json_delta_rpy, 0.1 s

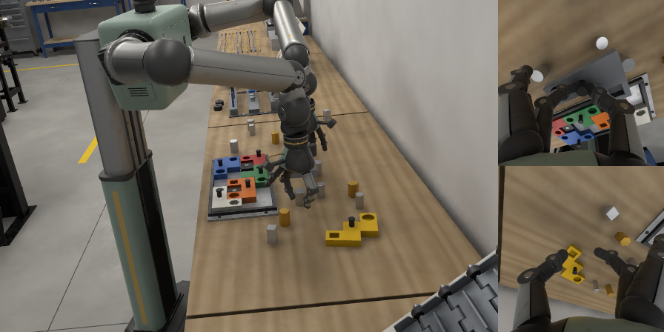R 534 -348 154, 0 1 -100, -72 69 0, 40, tips 0 -30 145, 23 102 129, 0 28 146, -23 99 133. L 519 -15 119, 0 1 -100, -36 -93 0, 8, tips 0 15 144, 23 -78 145, 0 -10 146, -23 -89 140. Base. Camera 694 -1444 772, -23 88 -42, 97 21 -9

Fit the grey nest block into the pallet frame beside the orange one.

{"left": {"position": {"x": -10.0, "y": -6.0, "z": -0.1}, "grip": 0.00}}
